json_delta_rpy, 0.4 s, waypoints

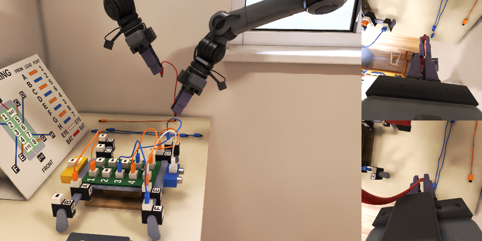R 394 176 116, -20 48 -85, 93 36 -2, 13. L 385 234 243, -1 -50 -86, 100 -1 0, 13. Base. Camera -628 34 504, 92 12 -38, 13 -99 0

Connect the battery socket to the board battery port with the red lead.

{"right": {"position": {"x": -72.9, "y": 98.2, "z": 62.8}, "rotation": {"roll": -2.1, "pitch": -2.2, "yaw": -27.6}, "grip": 0.00}, "left": {"position": {"x": -76.8, "y": 117.2, "z": -53.1}, "rotation": {"roll": -0.6, "pitch": -0.1, "yaw": -6.8}, "grip": 0.00}}
